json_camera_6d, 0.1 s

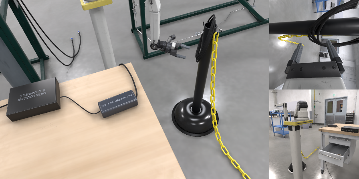R 306 -223 1357, 96 28 -5, 14 -61 -78, 68. Camera 1084, -10 -65 -75
{"arm": {"position": [0.306, -0.223, 1.357], "rotation": [0.252, -0.743, 0.620, 0.136, -0.607, -0.783], "gripper": 0.068}}

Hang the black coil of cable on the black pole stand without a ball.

{"arm": {"position": [0.276, -0.233, 1.355], "rotation": [0.252, -0.743, 0.620, 0.135, -0.607, -0.783], "gripper": 0.068}}
